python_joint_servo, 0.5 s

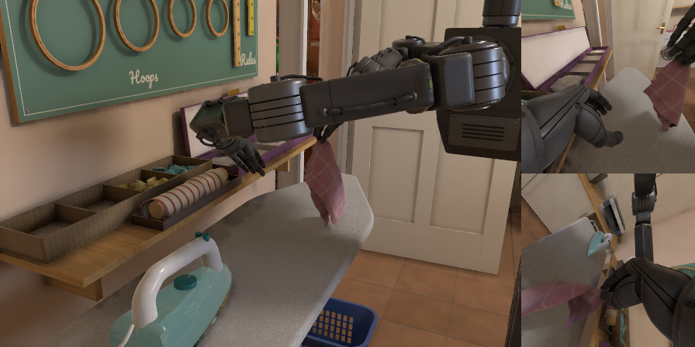R joints 92 45 -99 135 52 -40 11, 402 1 1112, 43 14 -89, 1 99 16, 0, tips 12 37 103, 17 47 106, 3 45 105, -11 41 102, -23 42 92. L joints 79 41 -94 77 134 -59 -29, 519 105 1044, -49 -31 -82, -53 85 0, 40, tips 13 -13 104, 17 -66 105, 3 -66 105, -11 -66 102, -23 -68 92. Torso joints 834. Base. Camera -9 1013 1366, 48 -82 -30, -86 -50 0
right.servo_j([1.597, 0.793, -1.732, 2.360, 0.905, -0.693, 0.197])
right.gripper.move(0.000)
right.move_thumb(0.012, 0.037, 0.103)
right.move_index(0.017, 0.047, 0.106)
right.move_middle(0.003, 0.045, 0.105)
right.move_ring(-0.011, 0.041, 0.102)
right.move_little(-0.023, 0.042, 0.092)
left.servo_j([1.385, 0.724, -1.635, 1.344, 2.337, -1.021, -0.507])
left.gripper.move(0.040)
left.move_thumb(0.013, -0.013, 0.104)
left.move_index(0.017, -0.066, 0.105)
left.move_middle(0.003, -0.066, 0.105)
left.move_ring(-0.011, -0.066, 0.102)
left.move_little(-0.023, -0.068, 0.092)
torso.move(0.834)
base.move(0.000, 0.000, 0.000)

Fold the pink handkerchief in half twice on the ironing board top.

right.servo_j([1.703, 0.743, -1.701, 2.350, 1.008, -0.729, 0.236])
right.move_thumb(0.015, 0.050, 0.096)
right.move_index(0.017, 0.035, 0.101)
right.move_middle(0.003, 0.041, 0.103)
left.servo_j([1.437, 0.740, -1.621, 1.351, 2.356, -1.075, -0.468])
torso.move(0.829)
